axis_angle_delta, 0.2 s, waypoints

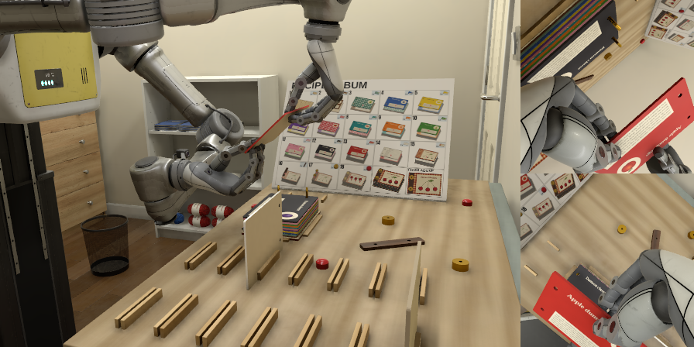R 639 48 1079, -71 1 -70, 70 12 -70, 0, tips 17 41 134, 25 58 136, 7 56 135, -12 54 131. L 569 10 1016, 73 1 69, -68 -13 72, 0, tips 17 -42 134, 24 -57 136, 6 -56 134, -11 -53 131. Base. Camera 912 -821 1198, -36 90 -25, 93 36 -4

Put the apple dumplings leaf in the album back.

right position: 0.3 -0.1 0.0; rotation: -0.36 -0.93 0.08 0.9; gripper: 0.1; thumb: 0.0 0.0 0.0; index: 0.0 0.0 0.0; middle: 0.0 0.1 0.0; ring: 0.0 0.1 0.0
left rotation: 0.61 -0.79 -0.09 0.6; thumb: 0.1 -1.5 -0.6; index: -0.2 1.1 -0.5; middle: 0.0 0.2 -0.1; ring: 0.0 0.2 -0.1
base: 0.0 0.0 0.0
